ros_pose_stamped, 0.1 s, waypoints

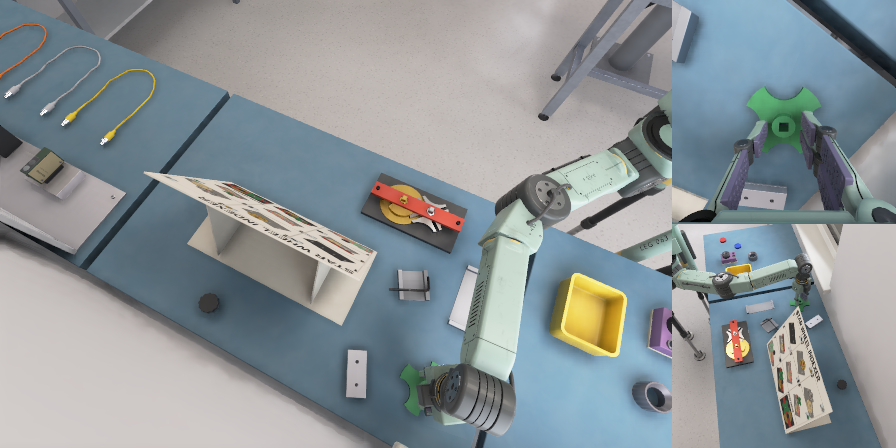R 711 469 36, 0 0 -100, -11 99 0, 42. Base. Camera 908 441 776, -1 -40 -92, -100 -2 2
pose: {position: {x: 0.7111, y: 0.4687, z: 0.0355}, orientation: {x: 0.056, y: -0.998, z: 0.001, w: 0.001}}
gripper: {position: 0.0420}
base: {forward: 0.0000, left: 0.0000, turn_left: 0.000}

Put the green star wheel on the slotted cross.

pose: {position: {x: 0.7111, y: 0.4687, z: 0.0325}, orientation: {x: 0.056, y: -0.998, z: 0.001, w: 0.001}}
base: {forward: 0.0003, left: -0.0003, turn_left: 0.000}
